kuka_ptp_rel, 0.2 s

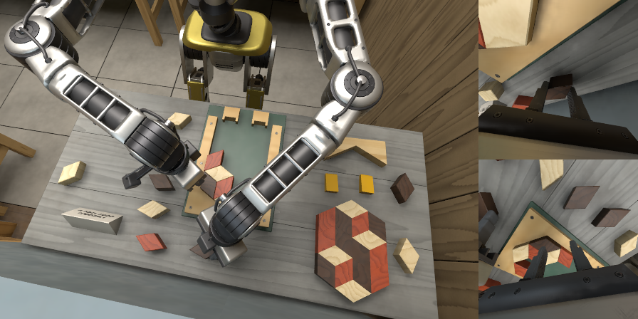R joints 88 7 -90 71 -85 88 -80, 473 23 88, -9 7 -99, -59 -80 0, 44. L joints 81 22 -91 60 -90 58 -11, 624 92 33, 27 -30 -91, 74 67 0, 37. Torso joints 413. Base. Camera 621 176 641, -34 -8 -94, -17 98 -2

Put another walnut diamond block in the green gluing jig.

R: PTP_REL {A1 -0.71, A2 1.61, A3 1.23, A4 -4.20, A5 0.99, A6 -1.86, A7 10.32}
L: PTP_REL {A1 0.89, A2 0.35, A3 0.21, A4 0.76, A5 0.18, A6 0.86, A7 0.47}
L: GRIP(27.5)
